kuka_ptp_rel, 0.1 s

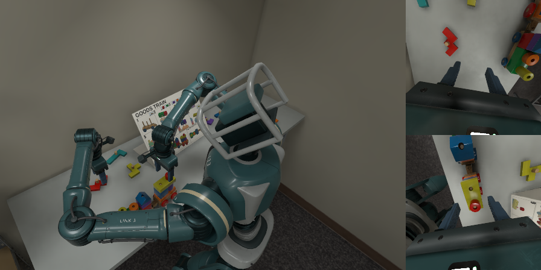R joints 115 2 -100 105 -67 76 16, 311 71 175, 0 0 -100, 99 -15 0, 64. L joints 89 43 -80 89 -91 100 -56, 510 229 165, 0 0 -100, -98 20 0, 58. Torso joints 406. Base. Camera -111 532 938, 37 -65 -66, -83 -55 8

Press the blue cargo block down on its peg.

R: PTP_REL {A1 -0.52, A2 -0.14, A3 -0.56, A4 0.20, A5 -0.69, A6 -0.56, A7 0.27}
